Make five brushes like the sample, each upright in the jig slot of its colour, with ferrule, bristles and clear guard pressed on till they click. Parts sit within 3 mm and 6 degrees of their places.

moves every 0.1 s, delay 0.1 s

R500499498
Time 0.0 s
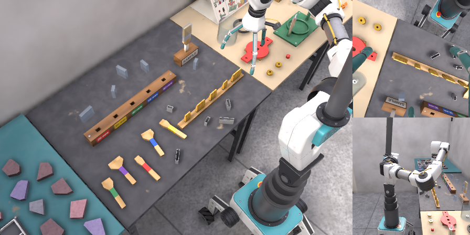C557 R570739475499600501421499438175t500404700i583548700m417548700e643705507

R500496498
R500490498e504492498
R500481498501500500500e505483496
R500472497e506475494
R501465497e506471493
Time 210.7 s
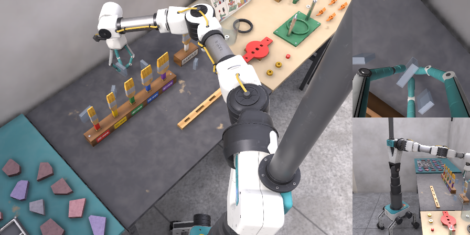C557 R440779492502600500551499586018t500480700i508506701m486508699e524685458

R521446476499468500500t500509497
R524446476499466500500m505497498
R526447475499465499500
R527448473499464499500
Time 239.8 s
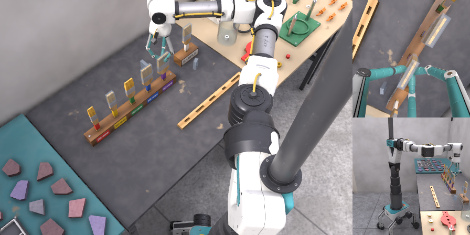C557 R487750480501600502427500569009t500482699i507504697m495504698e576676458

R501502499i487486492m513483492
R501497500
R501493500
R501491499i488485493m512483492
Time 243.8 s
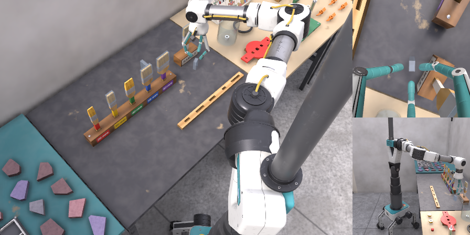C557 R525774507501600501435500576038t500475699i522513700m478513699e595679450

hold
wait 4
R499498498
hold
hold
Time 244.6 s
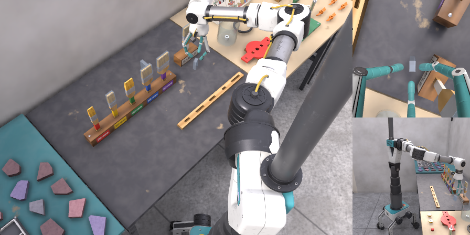C557 R526775507501600502435500576038t500475699i522513700m478513699e595679450

R499499499
hold
hold
hold
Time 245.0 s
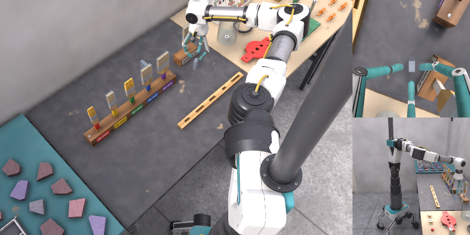C557 R525775507501600502435500576038t500475699i522513700m478513699e595679450

R500507500500501501500
R500516500
R500521501
R500521500500501500500
R500518499e490505505
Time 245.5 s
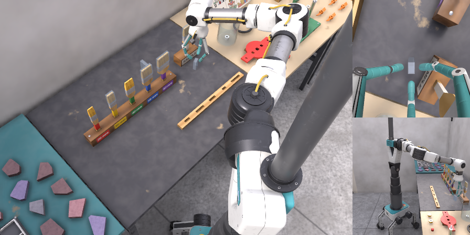C557 R525779507500600501436499577038t500475699i522513700m478513699e594680451

R500515498e492507504
R499511499e493505503
R500509499t500502500i498498500m502499500
Rt500505500i496497500m504498500
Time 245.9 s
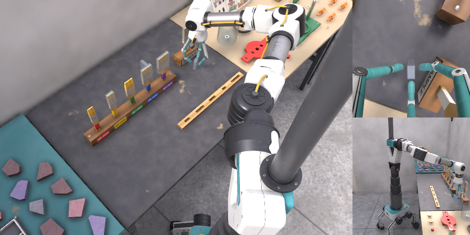C557 R525785507501600501436500577038t500475699i522513700m478513699e592681452

R500502498i496497500
Rt500505500i496498500m504498500
Rt500505500i496498500m504498500
Rt500505500i496498500m504498500
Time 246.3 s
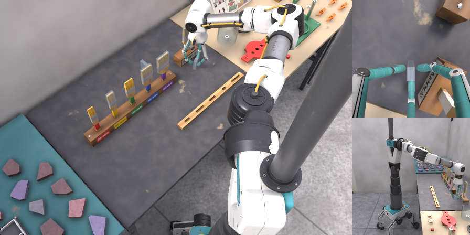C557 R525787507501600501436499577028t500480699i517510699m482511699e592681452

Rt500505500i496498500m503498500
Rt500505500i496498500m503498500
Rt500505500i496497500m503498500
Rt500499500i500499500m504498500
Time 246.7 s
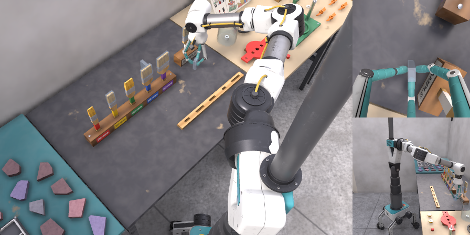C557 R525787507501600501436499577017t500486700i513508700m487508699e592681452

Rt500502499i497498499m501499500
R500498499t500507498i492495497m506496498
R500495499t500508498i491495497
R501489498
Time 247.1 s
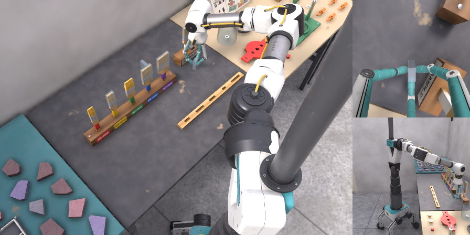C557 R525787507501600501436499577015t500487699i512508700m488507699e592681452

R500481497i493494497
R497467494
R492453491500502500500e506499497
R484440484500503500500
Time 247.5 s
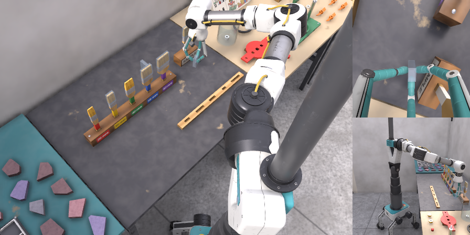C557 R525780507501600501437499577015t500487699i512508700m488507699e593680451

R478431478500505500500
R472426472500506500500
R467425469499506500500e490496505
R466426468499506499500e484498508
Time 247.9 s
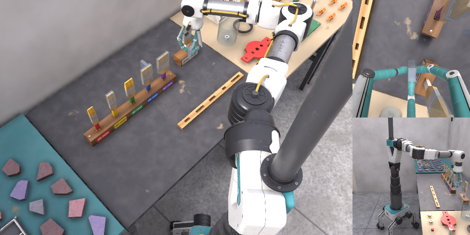C557 R517758500500600502441499581015t500487699i512508700m488507699e596678450

R465428468499506499500e478500511
R463432466500506499500i494493497m506497497e473499513
R458438461500506500500
R450451454499506500500
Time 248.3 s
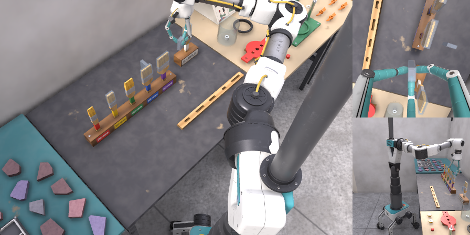C557 R505735489500600502447499585014t500487700i512508700m489507699e590678453

R443465449499507500500
R439482445499507499500m504498499
R438494442500506499500
R439501441500506500500
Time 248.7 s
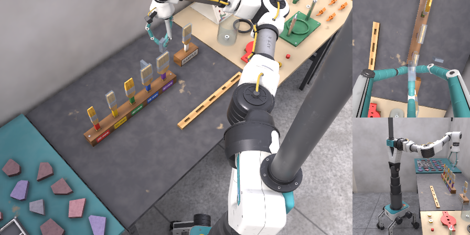C557 R490725475501600501452499588014t500487699i513508700m489507698e577676458

R440504440500506500500
R439503440499506501500
R437502440499506501500
R436502440500506501500
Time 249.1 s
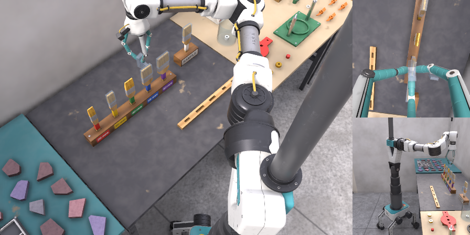C557 R467726454502600501459499591014t500487699i513508700m489507699e557675461

R436502440500507500500
R436504440500507500500
R437506441500506501500e428501486
R440508442500506501500e432500482
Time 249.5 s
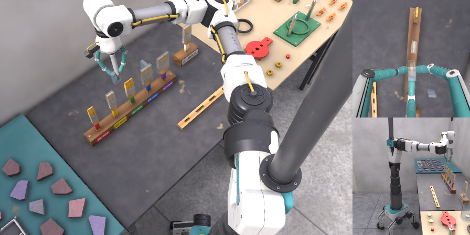C557 R445727434502600501466500594014t500487699i513508700m489507699e533675460

R444509444500506501500e439500480
R454514453500505501500
R466518465
R481515480500502501500
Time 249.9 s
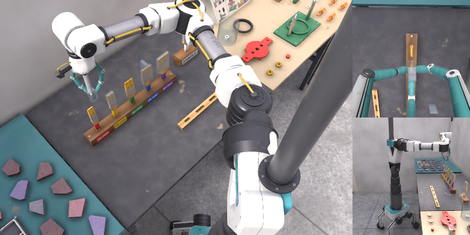C557 R427731417502600501472499596014t500487699i513508700m489507699e511675453

hold
R498502497
hold
hold
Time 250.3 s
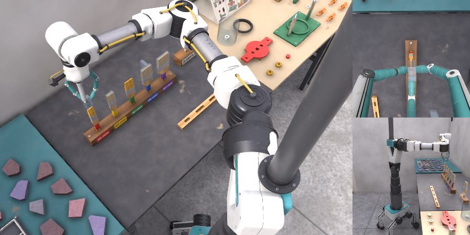C557 R424735414502600501473500596014t500487699i513508700m489507699e506677451

hold
hold
hold
R503499499
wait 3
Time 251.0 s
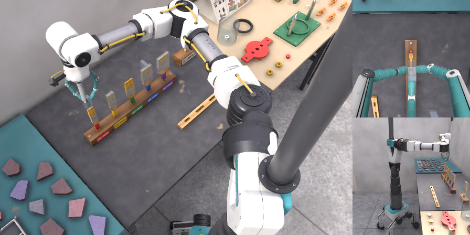C557 R424735414501600501473499596014t500487699i513508700m489507699e506677451

hold
R502499498499502502500
R503500498499503504500i492494497m503497499
R503503498499503504500
R502506499
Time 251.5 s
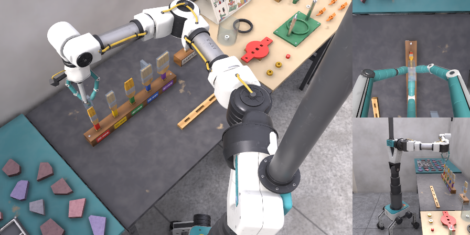C557 R424735414500600500475500597014t500487699i513508700m489507699e507677452

R501509498
R501511499
R502513499
R502516499
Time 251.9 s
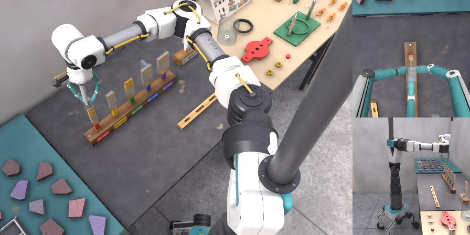C557 R424737414498600500476500597014t500487699i512508700m488507699e509678453

R501518499
R501519499
R501516499
R502513499
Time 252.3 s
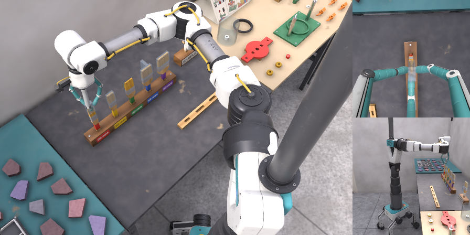C557 R424743414498600500476500597014t500487699i512508700m488507699e509680453

R502511499
R501508499
R501505499
Ri493493497m504499499
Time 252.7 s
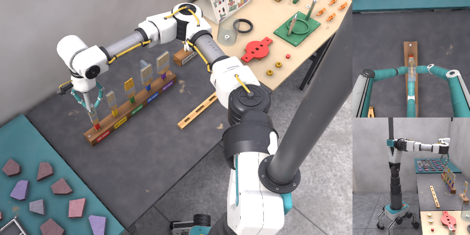C557 R425748414498600500476500597014t500487699i512508700m488507699e510682453

hold
hold
hold
R501500498t501510496i487489494m510494496
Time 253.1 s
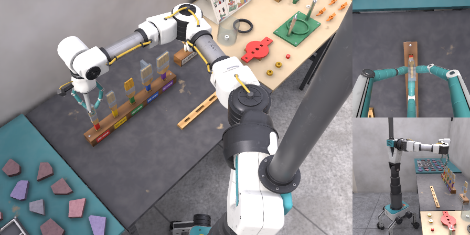C557 R425749414498600500476500597014t500488699i513508700m489507699e510682453

R501501498t501517493i479484490m519489492
R501503498t501519492i476482488m521488490
R501505498t501519493m520488491
R501506499t501518493
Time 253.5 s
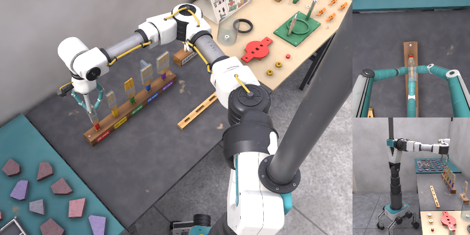C557 R425750414498600500476500597012t500489698i512508699m491507698e510682453

R501506499t501518493i475482488
R501506499i476482489
hold
R501502498
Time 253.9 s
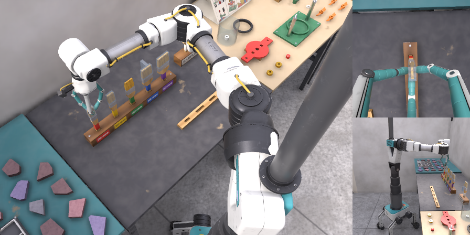C557 R424751414497600500476499597011t500489698i512508699m491506698e510682453

R502497498
R502494499
R502491499
hold
hold
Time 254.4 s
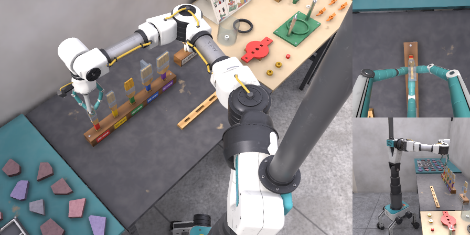C557 R425750414498600500476500597012t500489698i512508699m491506698e510682453

hold
hold
hold
R501501499t501518494i476482488m518489493
R501504499t501513495i482486491m514492494
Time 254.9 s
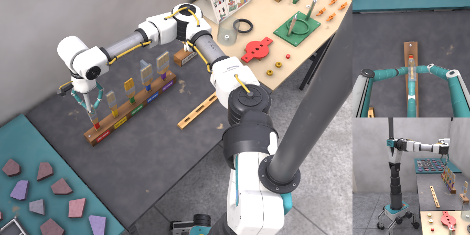C557 R425749414498600500476500597012t500489698i512508699m491506698e510682453

Rt500505499i494495498m505497499
R501502499t500499500i501500500m499500500
Ri501501500m499501500
Rt500499499i501501499m499501499
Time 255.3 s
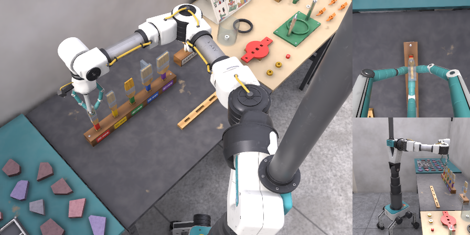C557 R425750414498600500476500597013t500488699i513508700m490507699e510682453

Rt500498499i501501499m498501499
Rt500494500i504502500m495503500
Rt500492501i505502500m493503501
hold
Rm496501501
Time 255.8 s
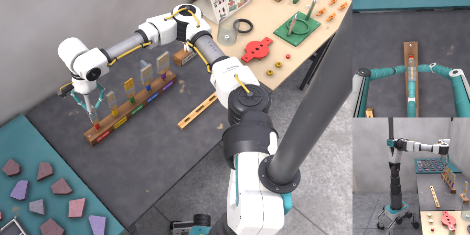C557 R425750414498600500476500597026t500481699i518511699m485510698e510682453

R501495499t500497500i502501500m496502500
R501479499500498500500t500496500i502501500m496502500e499490500
R502461503500494500500i502501500
R510453518501483500500
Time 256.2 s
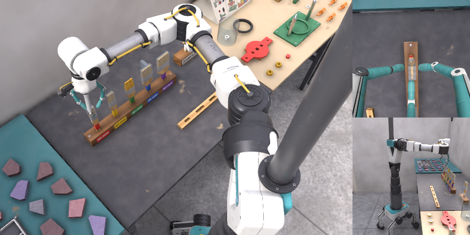C557 R425749414498600500476500597035t500476699i521512699m479512699e510682453

R520457536501473500500
R529471555501465499500
R534484568501462500500
R537494574501461499500
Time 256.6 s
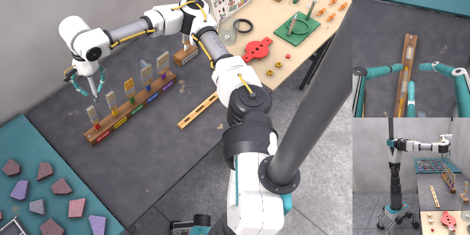C557 R429735423497600500453499588038t500474699i522513699m478513699e517677456

R538497575501461499500
R538498576501461499500
R538498577501461500500
R537497578501460500500
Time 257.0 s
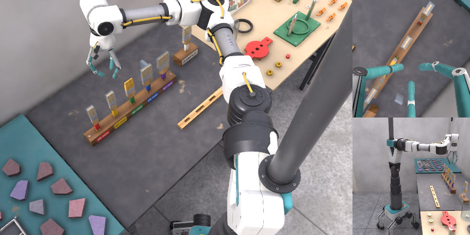C557 R441734449498600499420499560038t500474699i522513699m478513699e532677460

R537498578502460500500
R537499578502460500500
R537502578502460500500
R535513575502460500500
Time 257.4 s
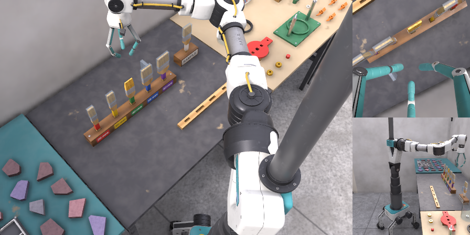C557 R451734472498600499403498524038t500474699i522513699m478513699e543677461

R531527568502460500500
R523547551502461500500
R516564533502461500500
R510574515502461500500
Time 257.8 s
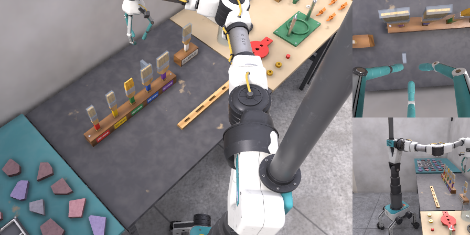C557 R462742499498600499403498475038t500474699i522513699m478513699e547677462

R506575504502463500500
R502568499502470500500
R500556497502478500500
R500536497501487500500
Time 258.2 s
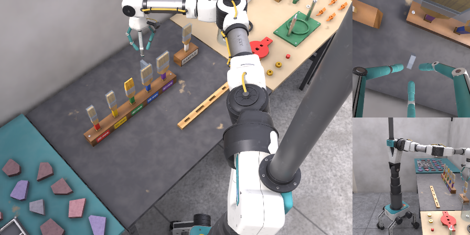C557 R464766503499600500422499438038t500474699i522513699m478513699e546680462

R501518498
R502505499500498501500
hold
R501498499
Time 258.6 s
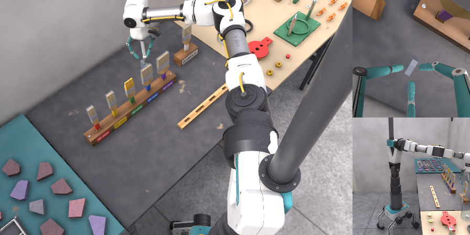C557 R464776503499600500429500429038t500474699i522513699m478513699e545681461

hold
R500502498
R499510496
R499517496501499500500
R500520496
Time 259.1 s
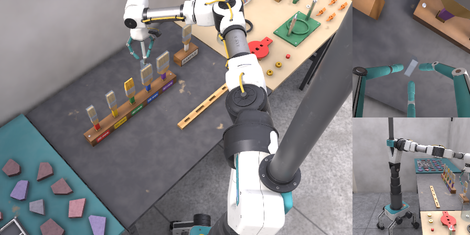C557 R464776503499600500429499429038t500474699i522513699m478513699e545682461

R501519497
R501516497500500500500
R501512498
R501510498
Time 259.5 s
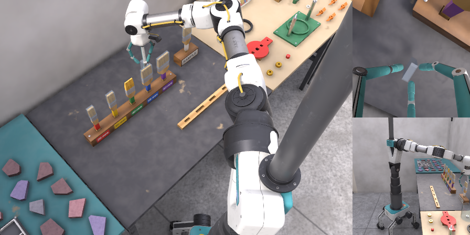C557 R463784502499600501430500429038t500474699i522513699m478513699e543683461

R501506499t500504500i496498500m503498500
R501503499
Rt500504500i496498500
Rt500504500i496498500m503498500
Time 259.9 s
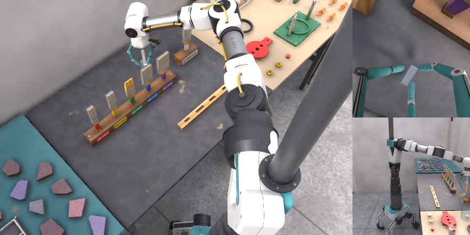C557 R463786502499600501430500429034t500476699i520512699m479512699e542684461

Rt500504500i496498500
Rt500504500i496498500m503498500
Rt500504500i496498500m503498500
Rt500504500i496497500
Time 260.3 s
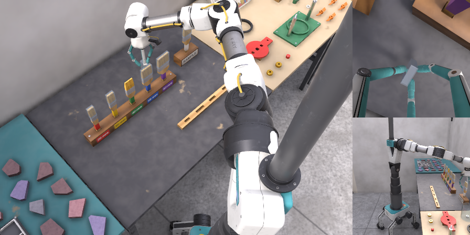C557 R463787502499600501430500429024t500482699i515509699m483510699e542684461

R501497498t500499500i500499500m503498500
R501496498i501500500m504498500
R501492498
R501486498m504498500
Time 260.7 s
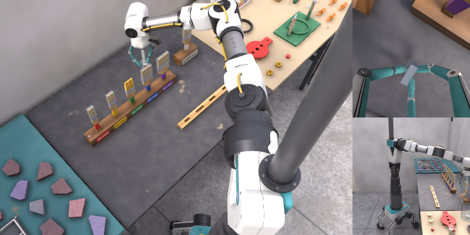C557 R463787502499600501430500429022t500481700i514508700m486508699e542684461

R501475495500503500500m504497500
R501462489500508500500t500501500i499499500m501499500
R499452480500517500500t500506499i493496498m505497498
R497446470500526500500t500507498i492495497m506496497
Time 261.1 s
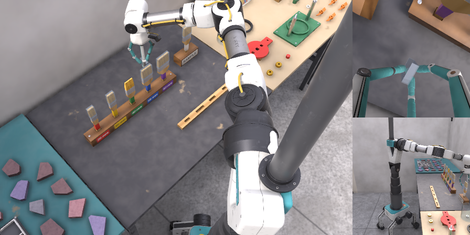C557 R463778500499600501426500432020t500481700i514508700m488507700e545682461

R495446463500534499500t500507498i493495497m507495497
R494447459500538499500i495496498
R493448456500539499500i497496499m504495498
R494449455499540499500
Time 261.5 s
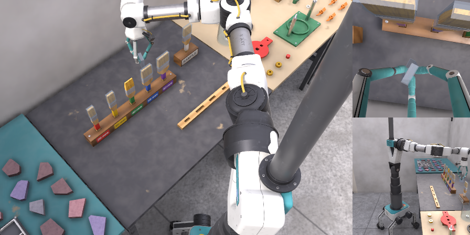C557 R462763490499600502409500459015t500483699i510507698m491507699e550679462

R494450455499540499500
R494451456499540499500
R493451455500540499500
R492452453500540499500
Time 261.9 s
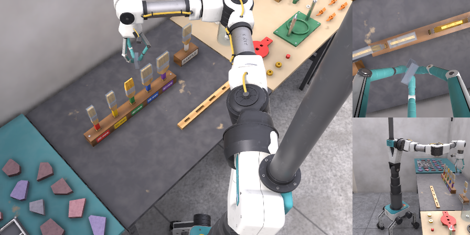C557 R460745474501600501400501508015t500482699i510507699m491507699e550677462

R491456450500540499500
R491465445499540499500
R492481447499537499500i497495499m503494499
R493500454499531499500
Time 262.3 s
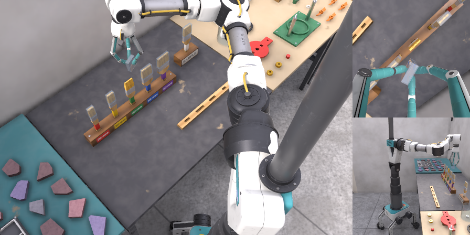C557 R457732457502600501414501551015t500482699i510507699m491507698e546677462

R495511468500522500500
R498511481i495497498m505496498
hold
hold
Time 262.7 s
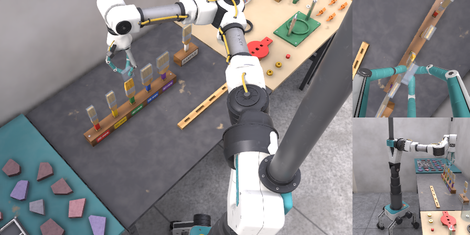C557 R455735447503600501428501570014t500482699i510507699m491507699e543678461

R501499499
R500499499499500500500i497496498
hold
hold
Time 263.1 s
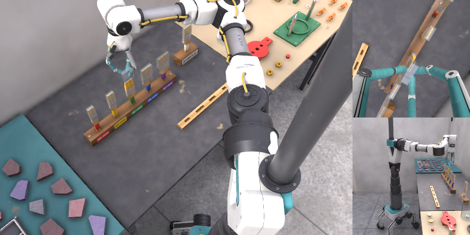C557 R455735447502600500429502570014t500482699i509507698m491507699e543678461

R502499500498500505500
R503500500497500510500
R504502501497500509500
R503504500498500506500i498496499m504495498
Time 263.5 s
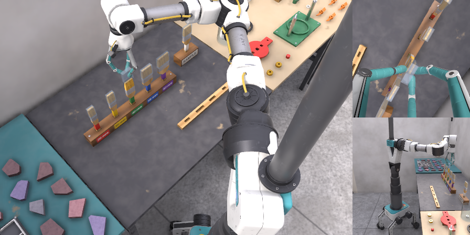C557 R455735447498600498428500570014t500482699i509507698m491507699e546677462

R501508498
R500511497
R501514498
R501517498
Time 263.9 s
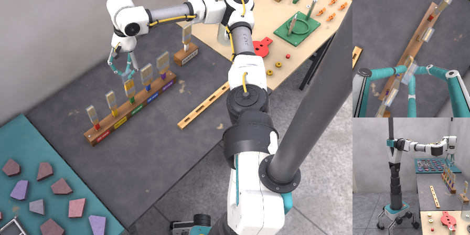C557 R455738447494600496428498570014t500482699i509507698m491507699e550676462

R501518499
R501518498
R501516499
R501513499
